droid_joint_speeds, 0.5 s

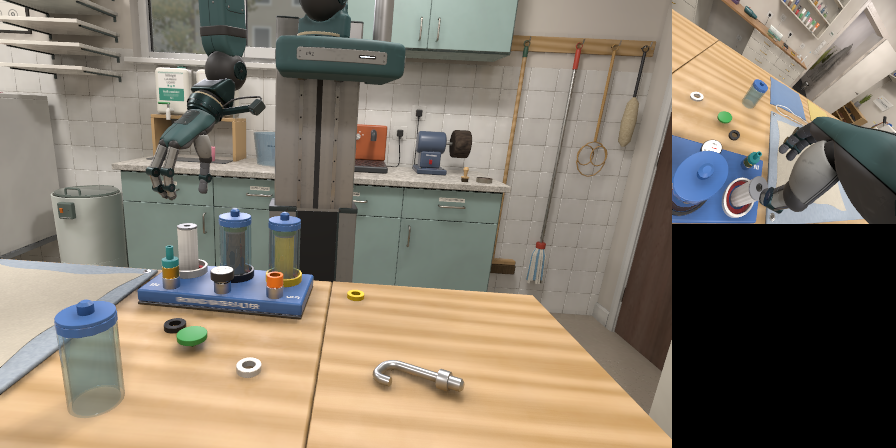R joints 35 58 126 -41 1, 428 -237 188, 1 0 -100, 82 -58 1, 55, tips 15 12 124, 21 82 125, 4 81 125. Torso joints 980. Base. Camera 1137 -35 325, -96 9 -26, 8 100 5

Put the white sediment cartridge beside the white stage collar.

[0.03, 0.01, 0.03, -0.04, 0.00, 0.42, 0.000, 0.000, 0.000, 0.000, 0.000, 0.000, 0.000, 0.000, 0.000, 0.000, 0.000, 0.000, 0.000]
